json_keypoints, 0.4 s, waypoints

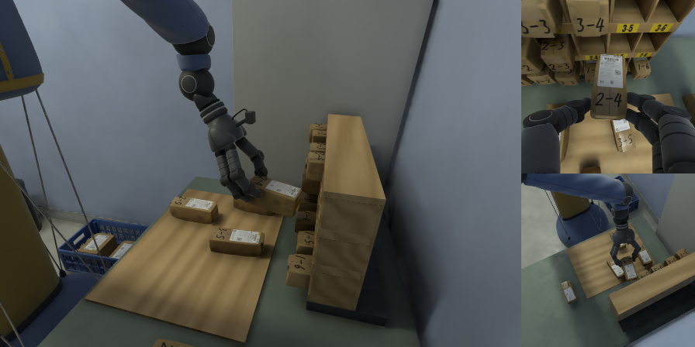R 867 -36 173, 56 -17 -81, -23 -97 4, 51, tips 0 -37 176, 15 37 178, -15 36 178. Base. Camera 972 -593 503, -15 87 -47, 98 18 2
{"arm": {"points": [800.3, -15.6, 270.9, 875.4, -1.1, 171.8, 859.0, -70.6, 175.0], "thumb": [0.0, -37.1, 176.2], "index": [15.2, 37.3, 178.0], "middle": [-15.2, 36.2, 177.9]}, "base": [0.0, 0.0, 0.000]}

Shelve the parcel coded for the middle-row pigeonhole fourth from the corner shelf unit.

{"arm": {"points": [819.8, -31.2, 263.4, 894.7, -5.1, 169.1, 897.0, -61.5, 172.2], "thumb": [0.0, -19.1, 171.3], "index": [15.2, 22.6, 174.9], "middle": [-15.2, 22.4, 174.9]}, "base": [0.0, -0.1, 0.000]}
